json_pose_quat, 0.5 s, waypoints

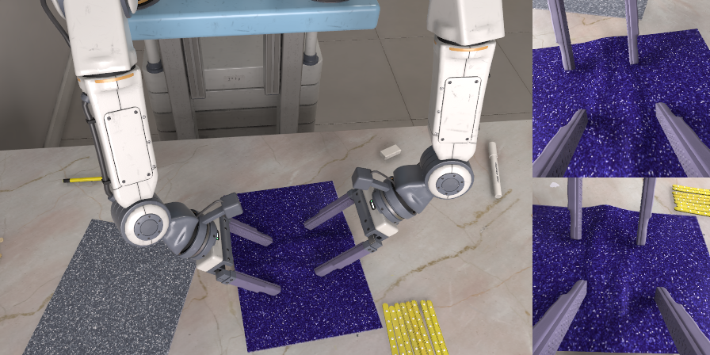R 736 34 777, -4 71 -71, 100 5 0, 80. L 709 120 776, 4 -71 -70, -100 -5 0, 80. Camera 1120 -5 1475, -63 6 -78, 9 100 0
{"right": {"position": [0.736, 0.034, 0.777], "rotation": [0.278, -0.636, -0.670, -0.263], "gripper": 0.080}, "left": {"position": [0.709, 0.120, 0.776], "rotation": [0.267, 0.668, -0.635, 0.282], "gripper": 0.080}}

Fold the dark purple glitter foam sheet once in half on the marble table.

{"right": {"position": [0.713, 0.032, 0.770], "rotation": [0.276, -0.636, -0.671, -0.262]}, "left": {"position": [0.708, 0.120, 0.770], "rotation": [0.264, 0.669, -0.637, 0.278]}}
